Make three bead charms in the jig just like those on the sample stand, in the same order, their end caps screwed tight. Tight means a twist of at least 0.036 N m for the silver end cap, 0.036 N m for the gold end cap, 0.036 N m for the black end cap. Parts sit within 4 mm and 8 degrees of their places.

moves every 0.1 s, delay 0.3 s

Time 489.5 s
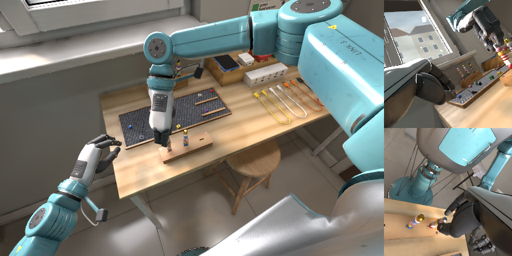C553 R484604322499600500485500401011t515528624i515566625m507543574e551539335 L446615320532559575500579438002t515462624i521445625m504444625e413602200

Rt500504500i501496500
Rt500504500i501496500
Rt500501500i499500500
Rt500505498i500495498m500500499
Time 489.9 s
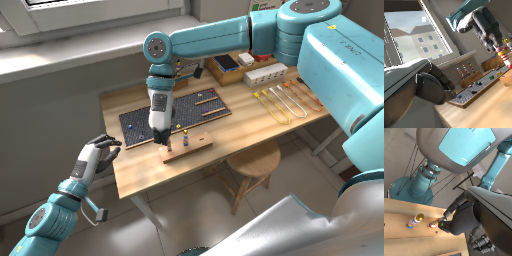C553 R484604322499600500485500401004t515534624i515561625m507543574e551539335 L446615320532559575500579438002t515462624i521445625m504444625e413602200

Rt501510496i501490496m500500497
R500500500500501500500t501512496i502488496
R500500500500508500500m500500497
R500500500500515500500m500500497e512495501
R500500500500519500500m500500497
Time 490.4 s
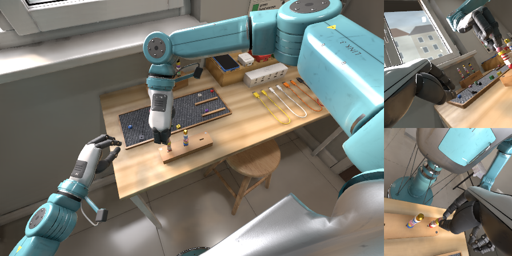C553 R484604322499600500485500401000t515536624i516558625m507544573e551539335 L446615320532559575500579438002t515462624i521445625m504444625e413602200

R500500500500519500500m500500497
R500501500500519500500
R500501500500519500500m500500497
R500501500500519500500
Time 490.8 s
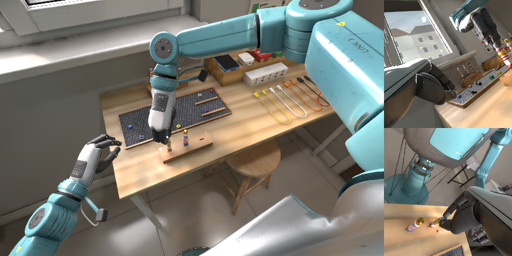C553 R484604322500600500471500404000t515536624i516558625m507544570e555537335 L446615320532559575500579438002t515462624i521445625m504444625e413601200

R500500500500519501500m500500497
R500500500500519501500e515492498
R500500500500519500500
R500500500500519500500m500501498
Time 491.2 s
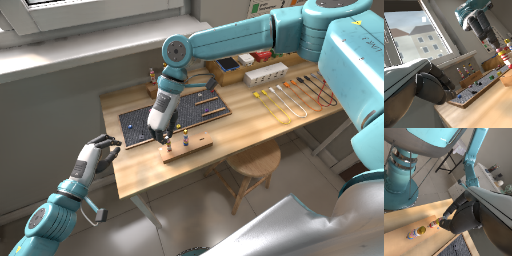C553 R484604322500600501443501418000t515537624i516558625m507544566e562537334 L446615320532559575500579438002t515462624i521445625m504444625e413601200

R500500500500520500500
R501500501500520500500
R501501500500519500500
R500501500500519500500
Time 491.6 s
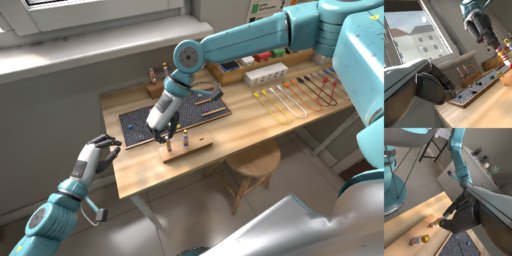C553 R484604322500600501422500437000t515536624i516558625m507544564e568534334 L445615320532559575500579438002t515462624i521445625m504444625e413602201

R500501500500519500500e503484498
R501501500500519500500e503487498
R501500499500519500500e504494498
R500500499500520500500
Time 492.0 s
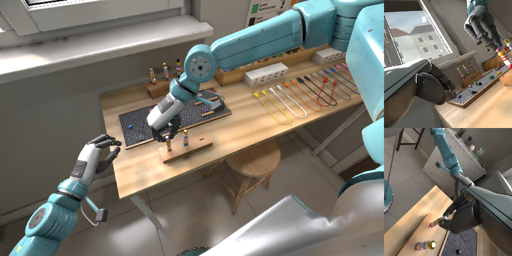C553 R484605322500600501408501461000t515537624i516558625m507545563e571530333 L446615320532559575500579438002t515462624i521445625m504444625e413602201

R499500499500518500500
R499500500500512500500
hold
hold
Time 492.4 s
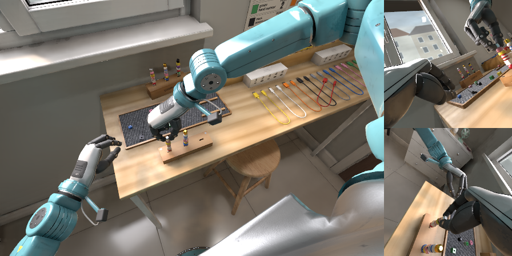C553 R481606322500600501402501482000t515537624i516558625m507545563e569528334 L442617320530559575501579438002t515462624i521445625m504444625e413603200

R500500500
hold
Rt501506498i501495498
Rt500501500i500499500
Rt500499500i500501500
Rt500498500i500501500
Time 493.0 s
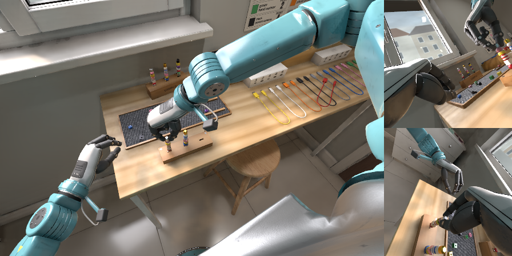C553 R481606322501600501400501496000t515536624i516559625m507545563e570529334 L442617320530559575501579438002t515462624i521445625m504444625e413603200

Rt500498500i500502500
Rt500497500i499503500
Rt500494500i499505500m500499504
Rt501495500
Rm499499508
hold
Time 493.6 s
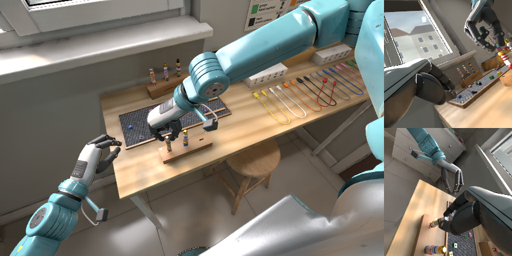C553 R481607322501600501400501496006t514533624i515562625m507545563e570529334 L442617320530559575501579438002t515462624i521445625m504444625e413603200

R500500500500498500500t500499500
R500500500500494500500m500500502
R500500500500487500500m500500502
R501501500500481500500m500500502
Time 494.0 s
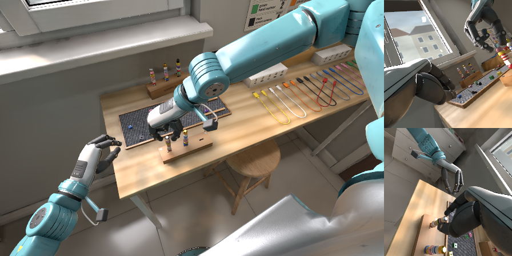C553 R481607322501600501400501496011t515529624i515566625m506543571e570529334 L442617320530559575501579438002t515462624i521445625m504444625e413603200

R501501500500476500500m500500502
R500500500500472500500m500501502
R500500499500469500500
R500500499500468500500
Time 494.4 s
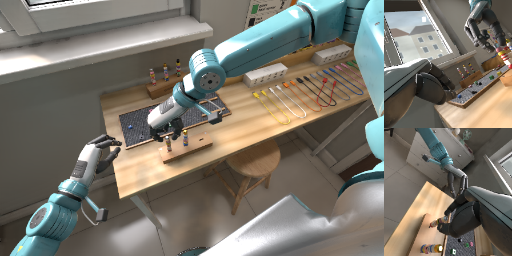C553 R481607322500600501403501476011t515528624i515566625m506543573e569528334 L442617320530559575501579438002t515462624i521445625m504444625e413603200

R500500500500468500500
R500500500500469500500e479510504
R500501500500469499500
R499500501500469499500
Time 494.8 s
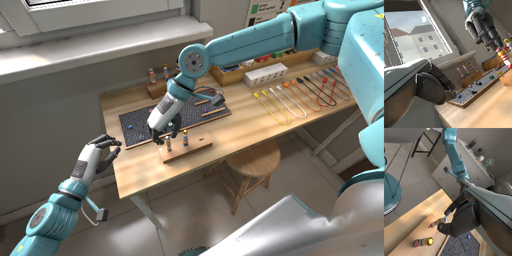C553 R481607322500600501422501437012t515528624i515566625m506544574e566535335 L442617320530559575501578438002t515462624i521445625m504444625e413603200

R499500500500471500500
R501501500500473500500e476502501
R501501500500478499500
R500500500500484499500
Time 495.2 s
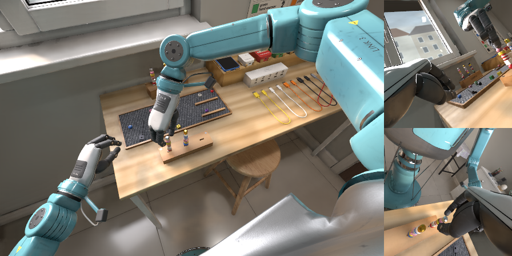C553 R484605322500600501451501413012t515528624i515566625m506544574e560537335 L446615320531559575500579438002t515462624i521445625m504444625e413602200

R500499500501490500500
hold
hold
hold
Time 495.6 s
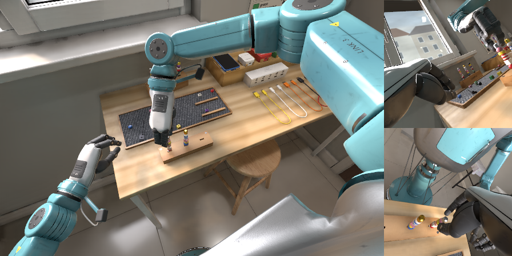C553 R484604321500600500481500402012t515528624i515566625m506544574e552537335 L446615320531559575500579438002t515462624i521445625m504444625e413601200

R499500500
R498500500t500502500i500498500
Rt500504500i500496500
Rt500504500i500496500
Rt500504500i501495500
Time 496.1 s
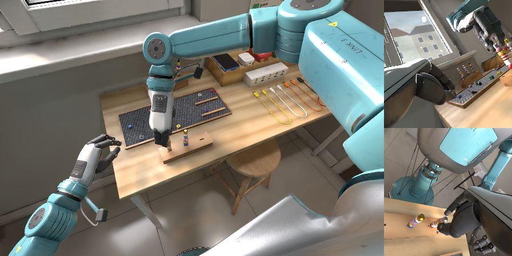C553 R484604321500600501485501401012t515528624i515566625m506544574e551537335 L446615320531559575500579438002t515462624i521445625m504444625e413601200

Rt500504500i501496500
Ri501496500
Rt500504500i500496500
Rt500501499i500498499
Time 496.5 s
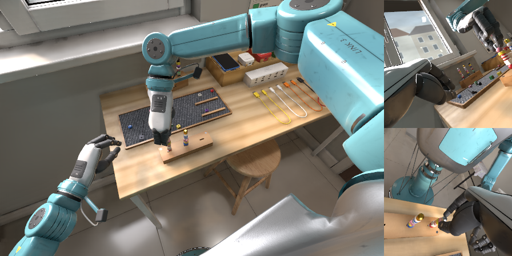C553 R484604322500600501485501401005t515533624i516560625m506544574e551537335 L446615320532559575500579438002t515462624i521445625m504444625e413601200

Rt501508497i501492497m500500498
Rt501514495i502486495m500500497
R500500500500501500500t501516494i502485494m500500497
R500500500500508500500t501513496i502488496m500500497
R500500500500515500500t501504499i501497499m500500497
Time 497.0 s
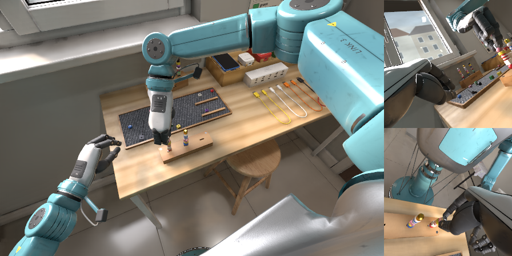C553 R484604322500600501485501401002t515534624i516558625m506544574e551537335 L446615320532559575500579438002t515462624i521445625m504444625e413601200

R501500500500519500500t501500500i500498499m500500497
R501500500500520500500t502502500i501496498m500500497e517496500
R501500500500521500500t502504499i501494498m500500497
R502500501500521500500t503505498i501493497m500500497
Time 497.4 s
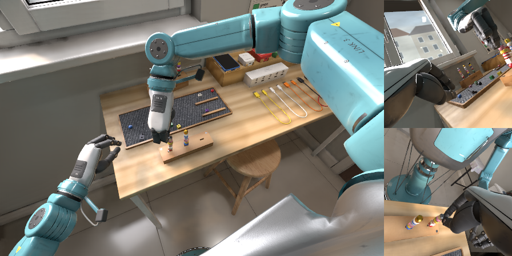C553 R484604321500600501474501403000t514545621i517550623m506544570e553537335 L446615320532559575500579438002t515462624i521445625m504444625e413601200

R502501500499520500500t503506498m500500497
R502501500499520500500t504507497i502491496m500500497e515494498
R501500500500521500500t503493504i499508503m500499509
R501500500500521500500t503496504
